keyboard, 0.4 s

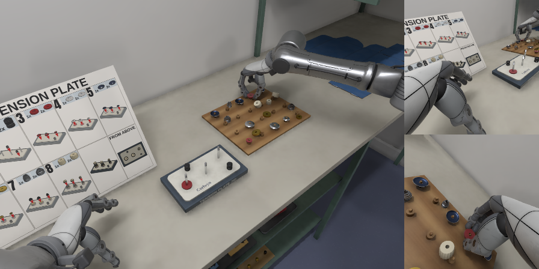R 155 573 827, 0 100 0, -79 0 61, 21, tips 15 32 134, 26 68 135, 7 70 135, -11 44 65. L -206 523 277, 38 89 26, 31 14 -94, 104, tips 9 10 133, 25 -112 135, 6 -113 135, -11 -113 131. Base. Camera 601, -3 68 73, 100 4 0

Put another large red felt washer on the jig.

R> d1 r33 w1 x15 ring 0 1 -1
